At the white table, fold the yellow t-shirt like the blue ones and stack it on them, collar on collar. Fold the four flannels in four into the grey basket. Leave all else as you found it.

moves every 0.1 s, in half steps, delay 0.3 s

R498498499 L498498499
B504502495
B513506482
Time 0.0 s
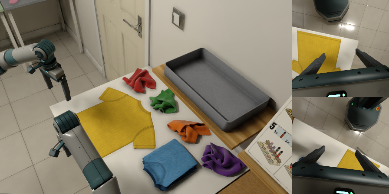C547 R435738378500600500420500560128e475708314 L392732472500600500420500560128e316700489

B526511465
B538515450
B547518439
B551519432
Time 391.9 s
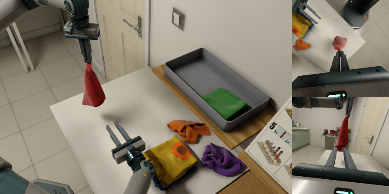C547 R462724419445503583584500555028e471683292 L438677468500600500402500522005e372627520

R481500522500494500500 L504498499500546500500e500478494
R481500522500494500503 L503498497500548500500
R481500522500492500500 L501498498500548500500
R481500522499494498495 L501498498500548500500
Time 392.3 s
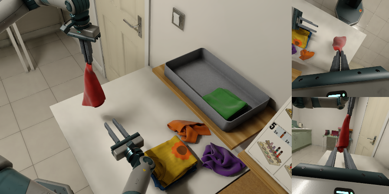C547 R459724423442503581581500558028e472684295 L439677468500600500412500547005e373626519

R481500522499494498500e510502530 L502498499500548500500
R481498522500494500500e511500532 L504498499500548500500
R481498522500494500500 L501498498500548500500
R481500522500494500500 L501498498500546500500
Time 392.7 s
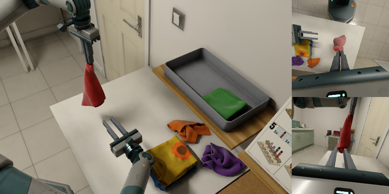C547 R457725426439503579579499561026e473685299 L440677468500600500428500570005e373626518

R481500522500494500500 L501498498500544500500
R482500519500494500503 L503498497500544500500
R482498519500494500500 L503498497500544500500e505502497
R482498519500494500500 L501498498500542500500e501488496
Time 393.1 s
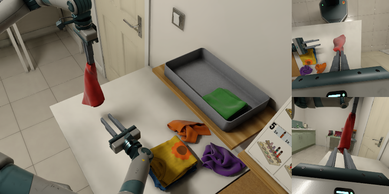C547 R454725430436503577577500564026e474685304 L441677467500600500449500586005e375627518

R484498519499494498496 L502498499500540500500e498476494
R484500517499494498495 L502498499499538498500
R484500517 L501498498499538498500
R486500516500496500500 L501498498499536498500
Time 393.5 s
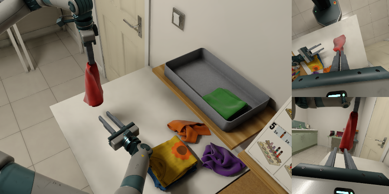C547 R452725433433503575575500567024e475686308 L442677467500600500472500596005e375626517

R488500516498496501500 L501498498500534500500
R487498514500496500500 L501498498500530500500
R487498512500496500500 L499498498500528500500
R487500512500496500500 L499498498500526500500
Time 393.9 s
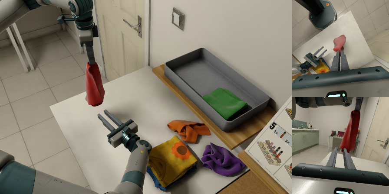C547 R450725436432503573573500568024e476687311 L442677466500600500492500600005e375626517

R489500511 L498498501500526500500
R490500511500496500500 L500498500500522500500
R493498506 L498498501500516500500
hold
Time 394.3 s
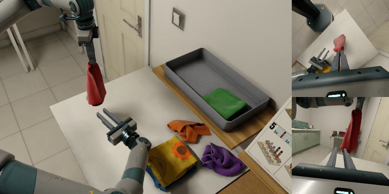C547 R448725437430503571571500570024e476687314 L443677466500600500508500600005e376626517

hold
hold
hold
hold
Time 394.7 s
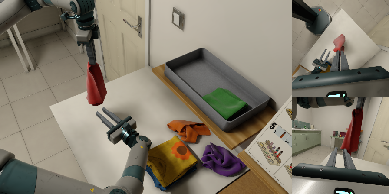C547 R448725438429503571571500571024e476688315 L443677466500600500513500599005e376627516

hold
hold
hold
hold
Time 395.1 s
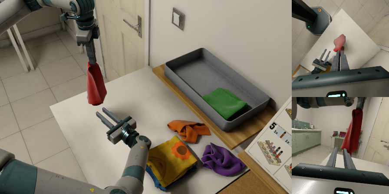C547 R448725438429503571571500571024e476688315 L443677466500600500513500599005e376627516

hold
hold
hold
hold
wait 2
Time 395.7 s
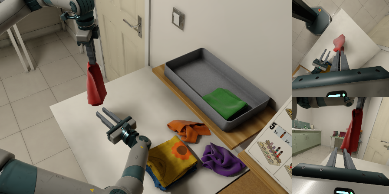C547 R448725438429503571571500571024e476688315 L443677466500600500513500599005e376627516

hold
hold
hold
hold
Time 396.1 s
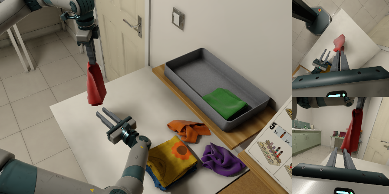C547 R448725438429503571571500571024e476688315 L443677466500600500513500599005e376627516

hold
hold
hold
hold
hold
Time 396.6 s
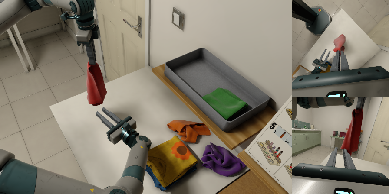C547 R448725438429503571571500571024e476688315 L443677466500600500513500599005e376627516

hold
R501498504500498500500
R504498507500496500504
R507498511499494498500
R511498511499492498500
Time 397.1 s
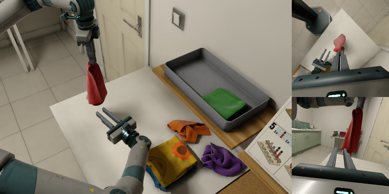C547 R448725438429503570571500571024e476688315 L443677466500600500513500599005e376627516

R514498513499490498500
R515498517500488500500
R515500519500488500500
R515500519500488500500
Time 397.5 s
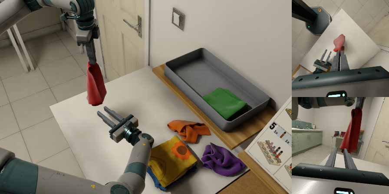C547 R450725440426504567567500574028e477687320 L443677466500600500513500599005e376627516

R517500518500488500500
R519498518500488500500e503496564
R519498518500488500500
R517496516499488498504
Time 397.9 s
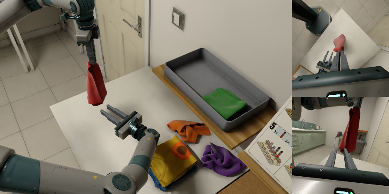C547 R454726443421503561561500579028e478688328 L443677466500600500513500599005e376627516

R514498515498488499500
R512498513499488498497
R511498511500490500500
R509498510500492500500
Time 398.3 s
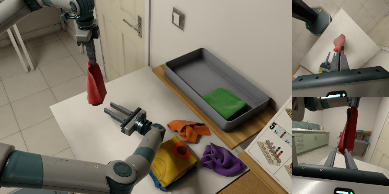C547 R457726446417504555555500583031e478687338 L443677466500600500513500599005e376627516

hold
hold
R498498501
hold
